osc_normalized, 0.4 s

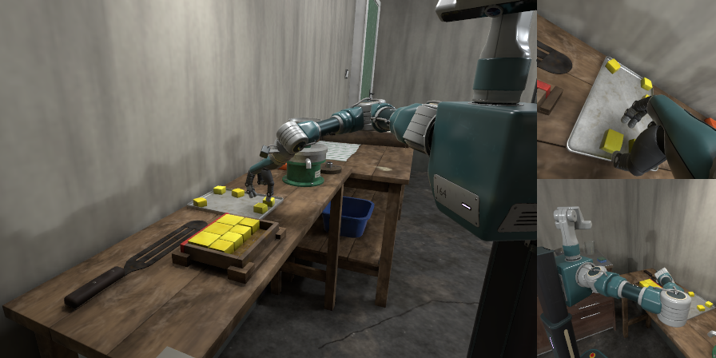R 447 -415 58, 0 0 -100, 75 -66 0, 46, tips 15 16 124, 23 77 125, 6 77 125, -10 40 66, -21 39 59. Base. Camera 479 551 418, -6 -95 -30, -100 6 0

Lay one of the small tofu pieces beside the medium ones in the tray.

[-0.003, -0.005, -0.154, -0.011, -0.004, 0.165, 0.04, 0.000, 0.000, 0.000, 0.000, 0.000, 0.000, 0.000, 0.000, 0.000, 0.000, 0.000, 0.000, 0.000, 0.000, 0.000, 0.000, 0.000, 0.000]
